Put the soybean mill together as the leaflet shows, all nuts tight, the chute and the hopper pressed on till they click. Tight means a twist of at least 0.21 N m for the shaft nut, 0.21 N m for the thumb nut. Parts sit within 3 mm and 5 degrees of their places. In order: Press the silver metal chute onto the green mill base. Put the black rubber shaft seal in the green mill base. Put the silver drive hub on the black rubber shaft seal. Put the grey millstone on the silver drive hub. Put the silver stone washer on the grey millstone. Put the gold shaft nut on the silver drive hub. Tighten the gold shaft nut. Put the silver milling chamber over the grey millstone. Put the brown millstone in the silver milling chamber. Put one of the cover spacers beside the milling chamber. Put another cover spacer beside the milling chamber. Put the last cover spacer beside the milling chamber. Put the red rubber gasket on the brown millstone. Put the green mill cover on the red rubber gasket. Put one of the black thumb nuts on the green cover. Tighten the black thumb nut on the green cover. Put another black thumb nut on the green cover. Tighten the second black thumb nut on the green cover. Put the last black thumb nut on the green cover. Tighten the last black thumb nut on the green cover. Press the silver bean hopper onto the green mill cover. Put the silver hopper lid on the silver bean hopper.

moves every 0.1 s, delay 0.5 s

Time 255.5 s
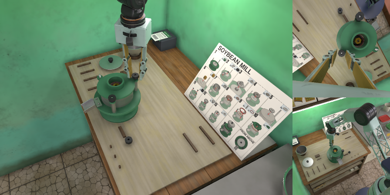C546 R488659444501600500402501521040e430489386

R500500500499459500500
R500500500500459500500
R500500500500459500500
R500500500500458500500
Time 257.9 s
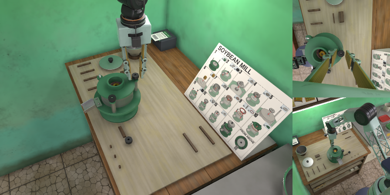C546 R488659444500600500596500529040e430489386

R500500500499459500500
R500501500500458500500
R500500501500461500475
R501500500500475500500
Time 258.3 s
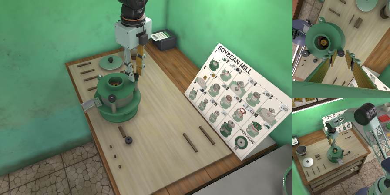C546 R488659444500600500562500578040e430489386

R500500500500490500500
R500500500500498500500
hold
hold
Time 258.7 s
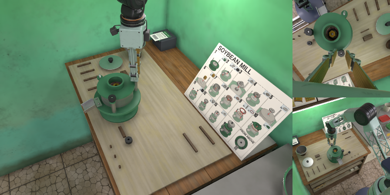C546 R488659444500600500505500600040e430489386

hold
hold
R500499500500518500500
R500499500500535500500
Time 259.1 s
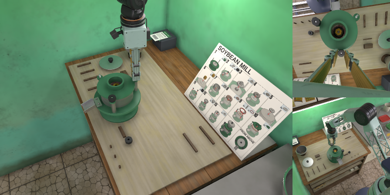C546 R488659444501600500482500598029e430489386

R500499500500542500500
R500499500500542500500
R500499500500542500500
R500499501500542500500
R500499501500541500500
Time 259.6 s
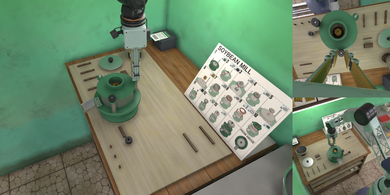C546 R488659444500600500491500600029e430489386

R500499501501540500500
R501499501501541500500
R501499501501541500500
R501499501500541500500
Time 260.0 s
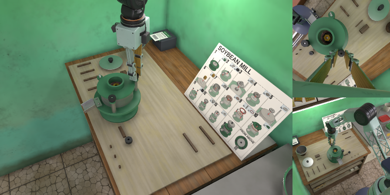C546 R488659444500600500551500586029e430489386

R501499501500541500500
R501499501500541500500
R501499501501540499500
R501499501501540499500
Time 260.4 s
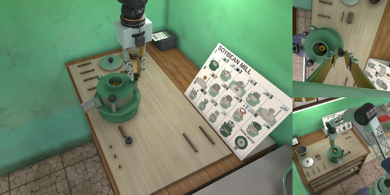C546 R488659443500600500591500541029e430489386

R501499501500541500500
R502500501500541500500
R502500501500541499500
R501500501501540499500
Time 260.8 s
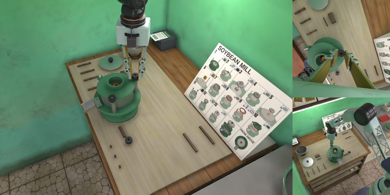C546 R488659443500600499598500482029e430489386

R501500500501540499500
R501500500501541500500
R501500500501541500500
R501500500500541500500
